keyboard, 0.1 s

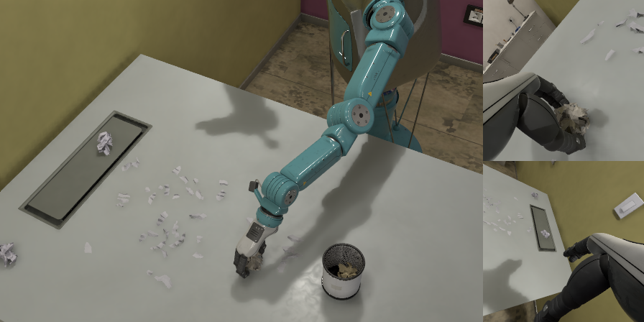R -34 933 1423, 0 100 0, -97 0 -26, 96, tips 15 -12 123, 21 106 124, 4 106 125. L -51 1320 801, 0 100 0, 63 0 77, 55, tips 15 -8 125, 21 -76 126, 4 -79 125. Camera 1344, -4 76 65, 100 6 0

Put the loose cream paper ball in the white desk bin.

L> x5 thumb 0 -4 -1 middle 0 1 0
